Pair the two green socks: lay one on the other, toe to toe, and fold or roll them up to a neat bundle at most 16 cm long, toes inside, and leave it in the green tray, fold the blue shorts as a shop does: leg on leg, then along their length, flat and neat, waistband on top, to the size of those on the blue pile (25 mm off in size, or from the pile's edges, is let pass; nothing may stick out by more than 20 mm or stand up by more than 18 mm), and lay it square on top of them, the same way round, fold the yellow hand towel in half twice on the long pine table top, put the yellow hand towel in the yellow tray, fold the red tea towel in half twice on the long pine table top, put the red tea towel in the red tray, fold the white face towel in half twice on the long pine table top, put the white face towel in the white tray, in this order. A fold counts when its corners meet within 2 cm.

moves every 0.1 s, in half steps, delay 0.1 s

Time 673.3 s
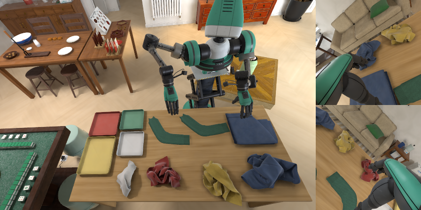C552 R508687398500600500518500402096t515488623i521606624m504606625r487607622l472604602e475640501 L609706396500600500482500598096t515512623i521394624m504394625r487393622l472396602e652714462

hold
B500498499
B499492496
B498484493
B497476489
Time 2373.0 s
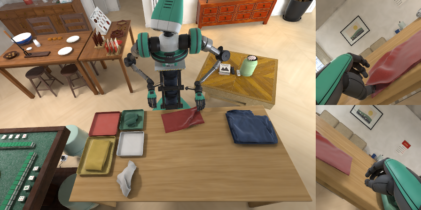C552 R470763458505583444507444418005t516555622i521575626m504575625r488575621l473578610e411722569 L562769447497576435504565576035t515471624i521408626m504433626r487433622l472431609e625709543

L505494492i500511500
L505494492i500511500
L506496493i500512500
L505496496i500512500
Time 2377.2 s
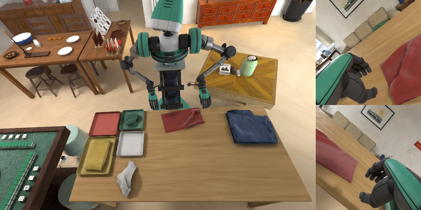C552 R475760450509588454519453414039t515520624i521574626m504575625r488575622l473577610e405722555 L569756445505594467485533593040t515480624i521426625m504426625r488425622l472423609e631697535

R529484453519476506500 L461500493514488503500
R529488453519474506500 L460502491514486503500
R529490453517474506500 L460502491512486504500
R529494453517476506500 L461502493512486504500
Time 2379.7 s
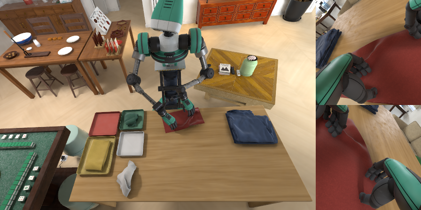C552 R503771413500600500582500443040t515519624i521574626m504575625r488575622l473577610e430714490 L537772439500600500443500582040t515481624i521426625m504426625r488425622l472423609e589732515

R497500499500504500500 L501502497500502500500
R496500500500506500500 L502502493500506500500
R491500499500510500500 L501500485500512500500
R487500500500516500500 L502500478499516498500t501500501m501499500
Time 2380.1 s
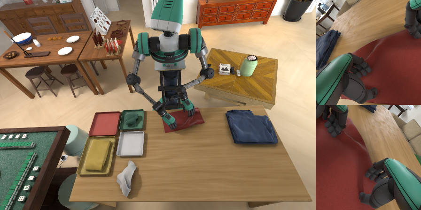C552 R502771413500600500580500440040t515519624i521575626m504575625r488575622l473577610e430714491 L537772438500600500445500584040t515481624i521426625m504426625r488425622l472423609e589731515

R485500499500522500500 L503502473499520498500
R484500502500524500500 L502502471500524500500m500499500
R484500504500524500500e483502511 L501502470498526501500
R486500503500526500500 L501502470498526501500t501497500
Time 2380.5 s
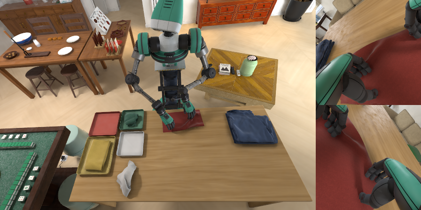C552 R499771414501600500570500428040t515519624i521575626m504575625r488575622l473577610e427715493 L537771433500600500459500591043t515483625i521426625m504425625r488425622l472423609e591730513

R486500503501526502500 L501504470500526500500t501496499e519484487
R487500505500526500500 L503504469500526500500e518482485
R488500507500526500500 L501504468498526501500t501496499
R488500507500526500500 L499502468498526501500
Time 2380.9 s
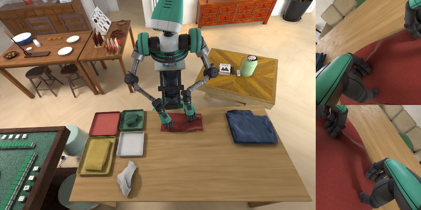C552 R496771415501600500554500416040t515519624i521575626m504575625r488575622l473577610e424716496 L538772426500600500477500597041t515481624i521426625m504425625r488425622l472423609e595726509

R490500508501526502500 L500502470498528501500t500497500
R493500509501528502500 L499502468498528501500
R496502512500528500500 L497502469500528500500
R497500514500528500500 L496502472500528500500
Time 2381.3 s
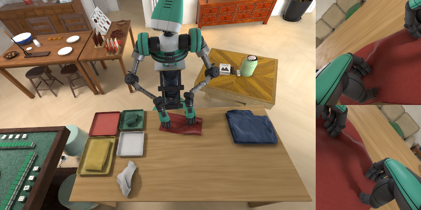C552 R494771417500600500536500407040t515519624i521575626m504575625r488575622l473577610e424719499 L537772420500600500497500600040t515480624i521426625m504425625r488425622l472423609e596723506

R497500516500528500500 L496502472498530501500
R497500516501528502500 L497502474498528501500t500499500
R499500515501524502500 L496502478500524500500
R498500511500520500500 L496502482500520500500
